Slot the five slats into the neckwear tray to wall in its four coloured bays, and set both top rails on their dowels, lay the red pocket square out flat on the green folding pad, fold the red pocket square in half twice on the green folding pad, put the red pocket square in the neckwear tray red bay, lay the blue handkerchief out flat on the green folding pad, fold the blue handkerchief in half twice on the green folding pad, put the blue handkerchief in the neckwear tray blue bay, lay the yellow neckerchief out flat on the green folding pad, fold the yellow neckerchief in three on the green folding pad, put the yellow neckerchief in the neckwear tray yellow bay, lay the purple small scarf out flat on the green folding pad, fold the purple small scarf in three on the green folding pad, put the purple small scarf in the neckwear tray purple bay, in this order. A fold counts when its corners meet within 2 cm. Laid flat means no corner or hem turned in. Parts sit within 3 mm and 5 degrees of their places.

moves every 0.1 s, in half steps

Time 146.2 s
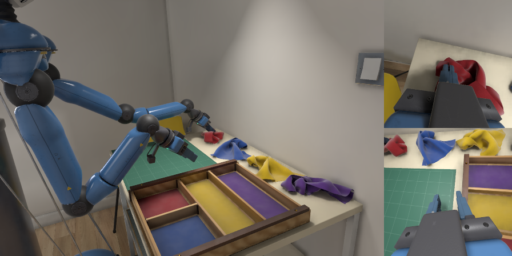C518 R491604478556571544562500422040e402613427 L521623598559576528543500410002e414575550

hold
hold
hold
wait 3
R501496501 L499504501
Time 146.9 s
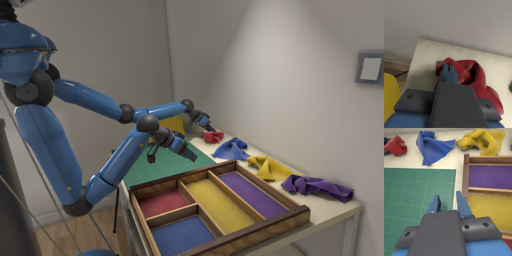C518 R491604478556571544562500422040e402613427 L521623598558576528543500410002e414575550

R501488501e500488500 L499496501e500488500
R500480500e499478499 L499484501e500478500
R500472500e496470499 L500472500e500470500
R499464499e499464499 L499462499e500464500
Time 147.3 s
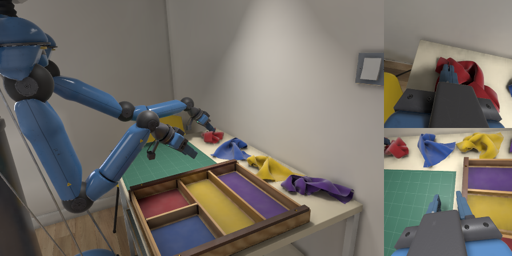C518 R492600478556571544562500422040e402609427 L521620599558577528543500410002e414571550

R499456499e500458500 L499456499e500460500
R500452500e504458501 L500452500e500458500
R500448500e507458504 L500448500e500460500
R500454500e503460503 L500454500e500460500
